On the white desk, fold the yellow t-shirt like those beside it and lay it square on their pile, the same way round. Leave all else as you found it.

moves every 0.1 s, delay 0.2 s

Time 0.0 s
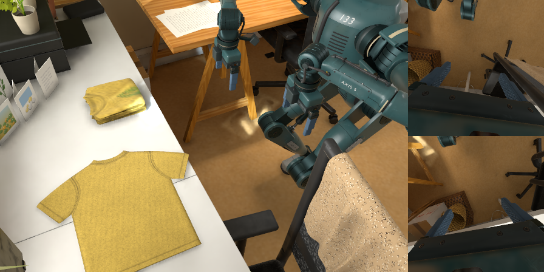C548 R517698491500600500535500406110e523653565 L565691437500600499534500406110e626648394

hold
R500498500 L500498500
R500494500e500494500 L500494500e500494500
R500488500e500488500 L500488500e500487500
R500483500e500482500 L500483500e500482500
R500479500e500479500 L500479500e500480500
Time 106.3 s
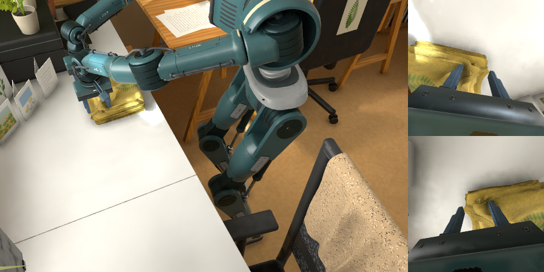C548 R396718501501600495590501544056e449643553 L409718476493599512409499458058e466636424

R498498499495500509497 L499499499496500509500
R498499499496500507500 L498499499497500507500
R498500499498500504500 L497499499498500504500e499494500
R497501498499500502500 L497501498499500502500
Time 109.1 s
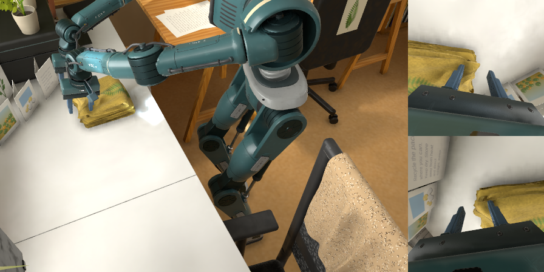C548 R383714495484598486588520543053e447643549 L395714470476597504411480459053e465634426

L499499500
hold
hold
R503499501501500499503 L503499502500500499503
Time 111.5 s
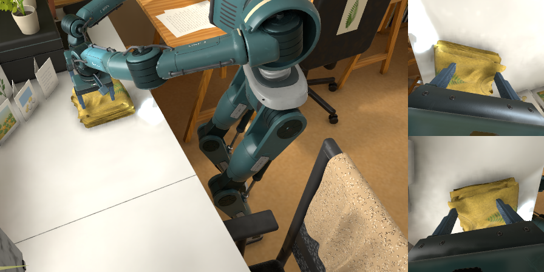C548 R398713500503600492591500542089e448641556 L409713477494599514409500458088e465634422

R501509500 L500509500
R500508499 L500508500
R500506499 L500506500
R500504500 L500504500
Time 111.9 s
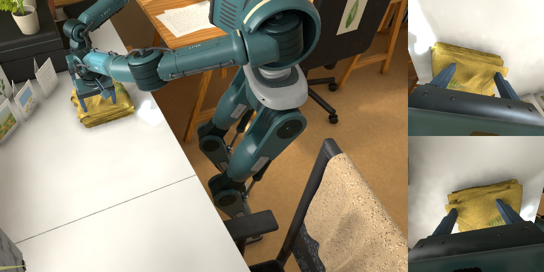C548 R398717500503600492591500542089e449643555 L409718477494599514409500458088e466636423

hold
hold
hold
R501501501 L501501500
R502501501 L502501500
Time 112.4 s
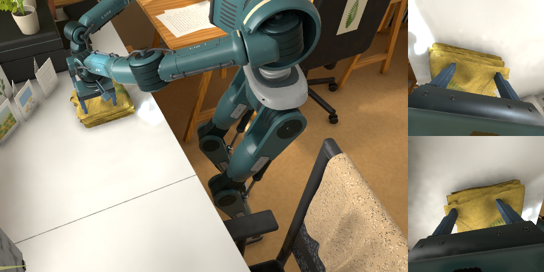C548 R398719500503600492591501542089e449644554 L409719477494599514409500458088e466637424

R503501502 L503500501
R504501502 L504500502
R505501502 L504501502
R506501502 L505501502
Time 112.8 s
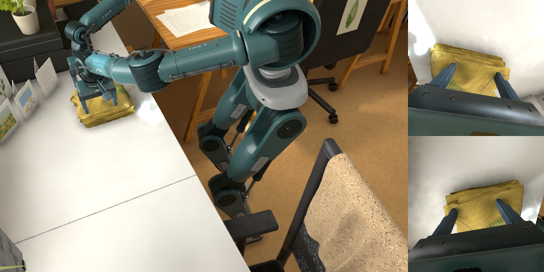C548 R399719500503600492591501542089e449644555 L410719478493599514409500458088e466637423

R506501503 L506501503
R505500503 L506500503
R505501503 L505500503
R506501503 L505501502
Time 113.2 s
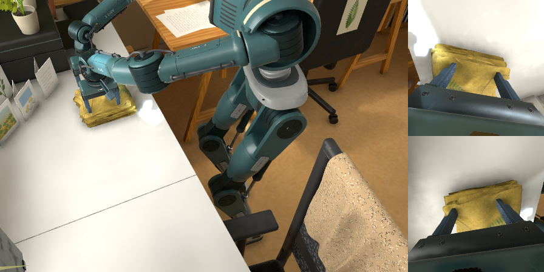C548 R402719501503600492591501542089e450644558 L413719479493599514409500458088e466637422

R506501503 L506501502e499496498
R506501502 L506501503
R505500502 L505500503
R505500503 L505500502
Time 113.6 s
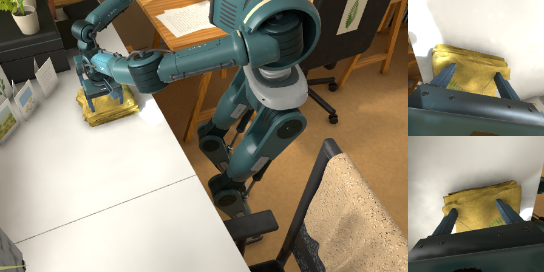C548 R404719502503600492591501542089e451644561 L415719480493599514409500458088e466636421

R504501502 L504500501
R504501501 L504501502
R503500501 L504501502
R503500501
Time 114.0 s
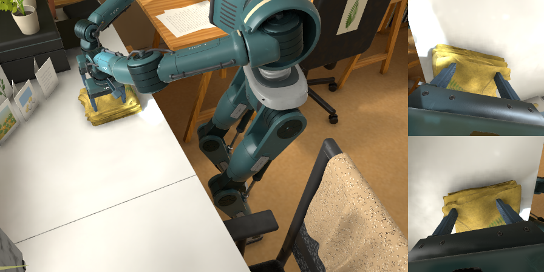C548 R406719503503600492591501542089e451644563 L417719480493599514409500458088e466635420

hold
R500501501
hold
hold
L501501501
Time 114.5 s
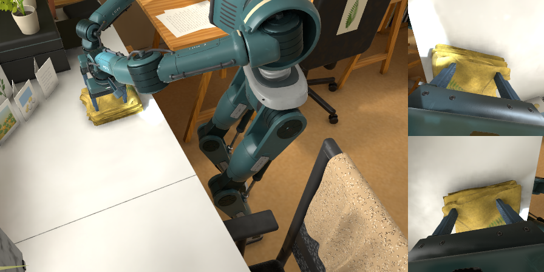C548 R407719504503600492591500542089e452644564 L418719481494599514409500458088e466635420

R501500501 L502501501
R503500501 L503500501
R503501501 L503500502
R503501501 L503501501
R503500501 L503501501
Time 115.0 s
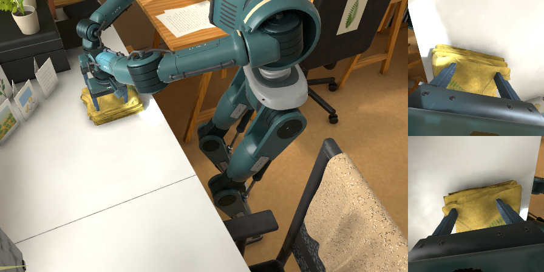C548 R408719504503600492591500542089e452644565 L419719481493599514409500458088e466635420

R503500501 L503500501
R503501502 L503500501
R503501501 L503501501
L501501501
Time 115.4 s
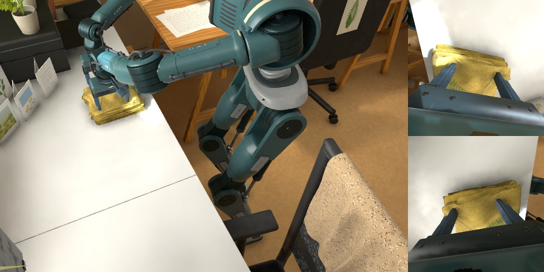C548 R409719504503600492591500542089e452644566 L420719482493599514409500458088e466635419

R501500501 L501501501
hold
hold
hold
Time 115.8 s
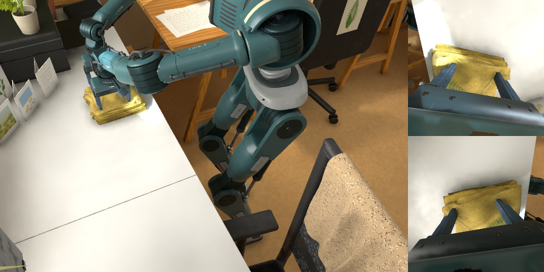C548 R410719505503600492591500542089e453644566 L421719482493599514409500458088e466635419

R500499500 L500498500
R500496500 L500495500
R499492500 L500493500
R499490500 L500491500
R500489500 L499489500
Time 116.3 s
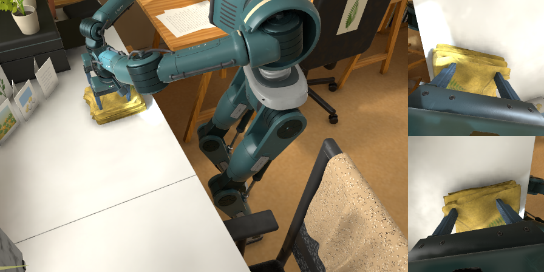C548 R410718505503600492591500542089e453644567 L421718482494599514409500458088e466634419

R500489500 L500488500
R500488500 L501487499
R500487501 L500487499
R500487502 L500487498
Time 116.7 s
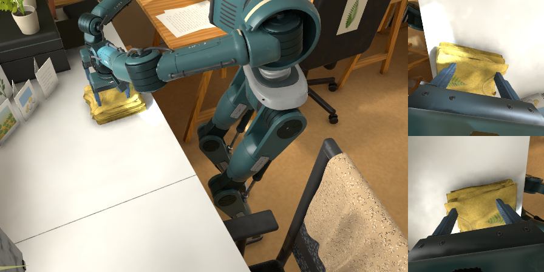C548 R410714505503600492591500542089e452642568 L421714482493599514409500458088e465632417

R499487503 L501488498
R500488503 L502489498e499489495
R500490502 L502490498
R500492502 L502492498
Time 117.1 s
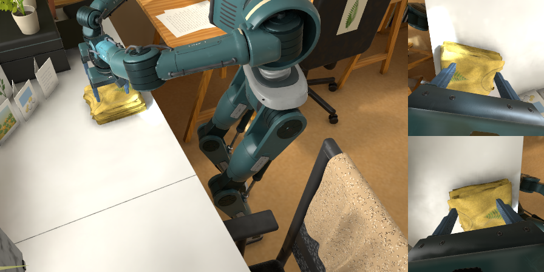C548 R410708506503600492591500542089e452639570 L421708481493599514409500458088e465629415

R500494502 L501494498
L501497499
L500499500
hold
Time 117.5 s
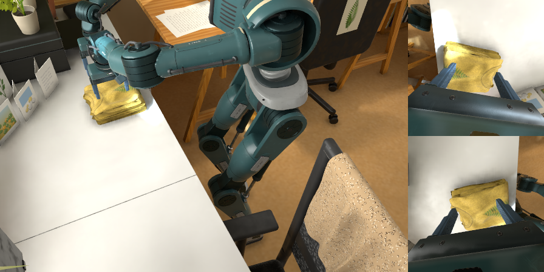C548 R410704507503600492591500542089e452638571 L422705480493599514409500458088e465625413

R500500500
L501500500
R500500499 L503499496
R501500497501500500496 L506497492499499499503
R503500495 L508495489498499499500
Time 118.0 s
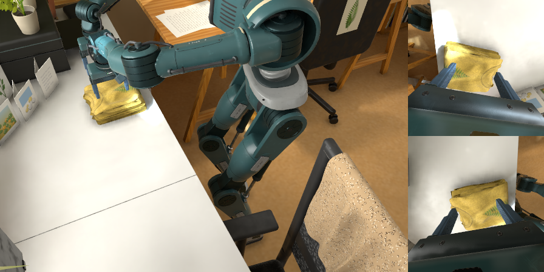C548 R410704507503600492591500542089e452638571 L422704480494599514409500458088e465625413

R504501494501500500493 L509494488498498499500
R504501493501500501500 L511493486498498499500
R504501492501500501495 L512493485497498498503
R505501491 L514493484497498498500
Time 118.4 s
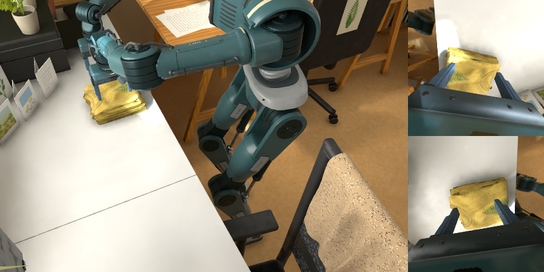C548 R411704505503600493591500542081e451638569 L426702475494599511410500456091e466622407

R505502491501500500495 L515492483497498498500
R505503491502500501500 L516492482497498498500
R505503491502500501495 L517491481497498498505e505487485
R505503491 L518491481496498498500
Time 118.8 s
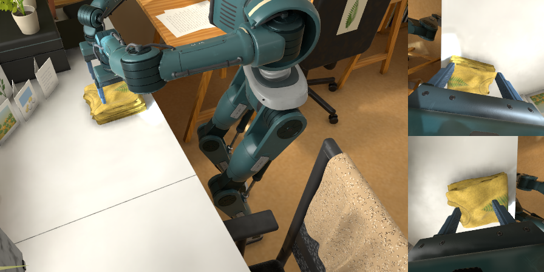C548 R413705501503600495591500542071e451639567 L431699469496600507411500454094e467620402

R505504493502500501495 L519491481496498497500
R504505494 L520492481497497498500
R503504494502500501495 L520491482498497499504
R502505496 L520491482499496499500
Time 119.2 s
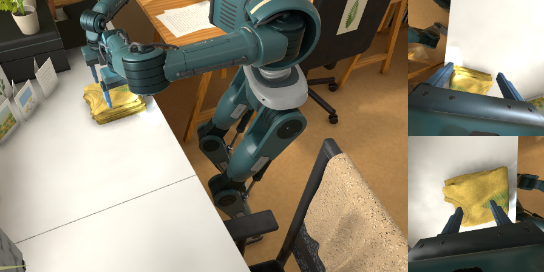C548 R415706498501600497591500542061e450639564 L439695461499600502413500451099e469615395

R502505497501500501500 L520492483500496499500
R501506498 L521492483500496499500
R501507498 L522492484500497499503
R501508499 L521493485500497500500e513490483
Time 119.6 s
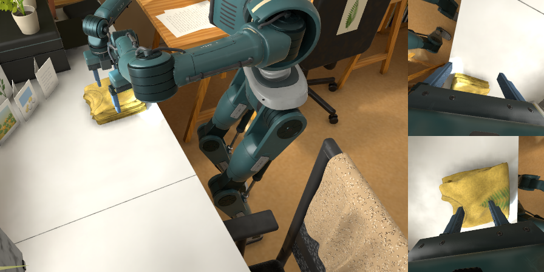C548 R416709496500600500591500542056e450640562 L447692453500600500416500446103e474611386

R501509499 L521493485500496500500
R501509499 L520494486500496500500
R501510500 L519494488499497499500
R500509500 L518494489499497499500
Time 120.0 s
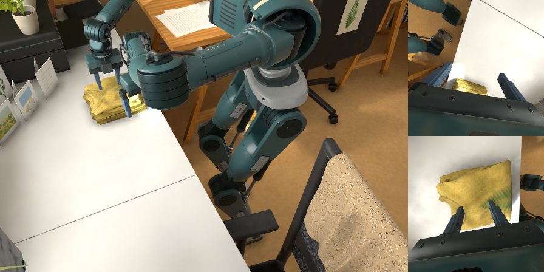C548 R416712495500600500591501542056e450641561 L456688446500600500419500441106e480608378

R500508500 L518495490500497500503
R500507499 L516496490500498500500
R500507499 L514496491500498499500
R500506500 L513497493500498499500
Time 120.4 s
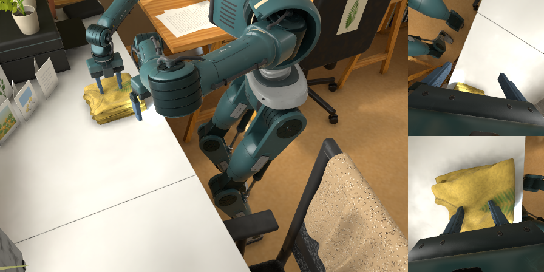C548 R417716495500600500591500542056e450643560 L464686440500600500422500437109e486606372

R500504500 L511498495
L506498497500499500500
hold
hold
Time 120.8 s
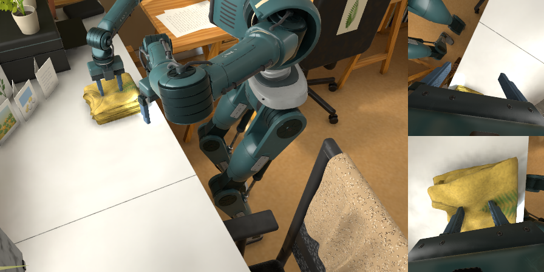C548 R417718495500600500591501542056e451644560 L470684437500600500423500436109e490606368

hold
hold
R500502500
R500503500
R500503500
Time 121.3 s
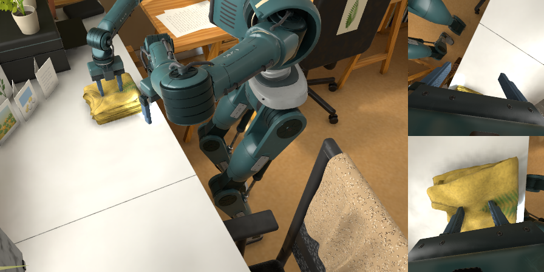C548 R417718495500600500591501542056e451644559 L470684437500600500424500435109e491606368

R500502500
R500502500
hold
hold
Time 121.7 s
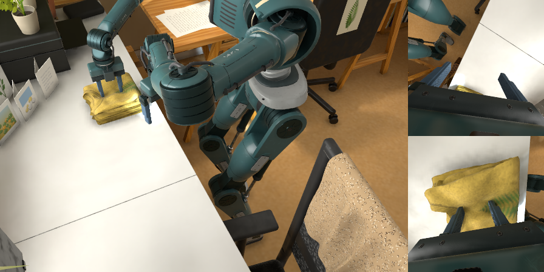C548 R417719495500600500591501542056e451645559 L470684437500600500424500435109e491606368

hold
R500498500
R500496500
R500494500
R500493500
R500491500
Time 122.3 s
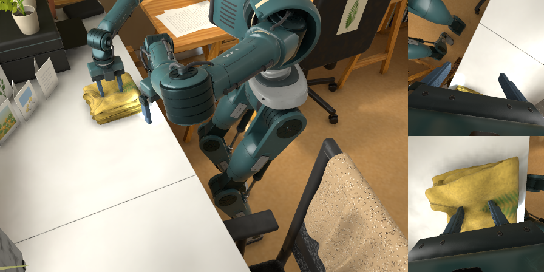C548 R417719495500600500591500542056e451645559 L470684437500600500424500435109e491606368

R500490500
R499488500
R500487500
R500485500
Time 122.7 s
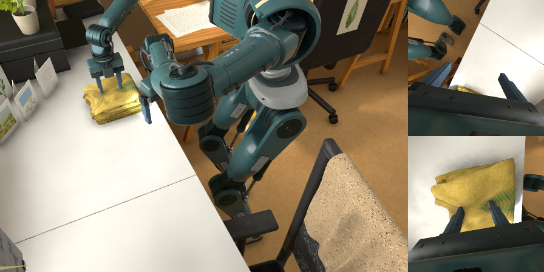C548 R417715495500600500591501542056e450643560 L470684437500600500424500435109e491606368

R500484501501500500509
R501481503500498499500
R503478506500497499513
R505476510500497500500
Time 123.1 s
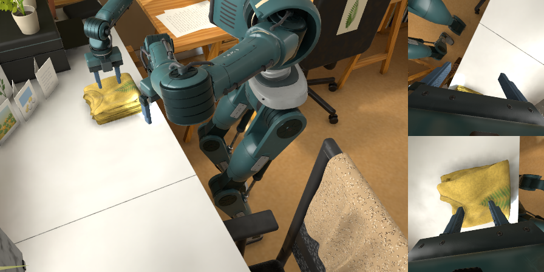C548 R417709495499600500591501542059e450640561 L470684437500600500424500435109e491606368

R507474515500497500508
R509473518500496500500
R510475519500496500507e505486522
R510479520500496500500e506486522
